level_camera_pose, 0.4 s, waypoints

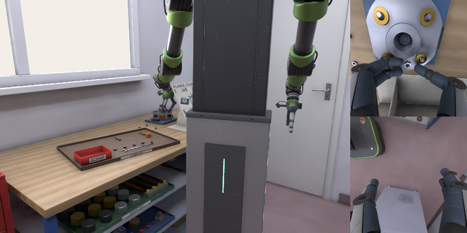R 628 391 1397, 0 100 0, 35 0 94, 126, tips 0 -75 146, 12 74 147, -12 74 147. L -46 365 1704, 0 100 0, 65 0 76, 20, tips 0 19 129, 12 -18 131, -12 -18 131. Base. Camera 436, 0 23 97, 100 1 0
R657598599500600500535500594126t500500500i500500500m500500500 L489591676500600500565500576020t500500500i500500500m500500500 B500500500

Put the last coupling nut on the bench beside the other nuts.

L489592676500600500565500576012t500495500i500504500m500505500
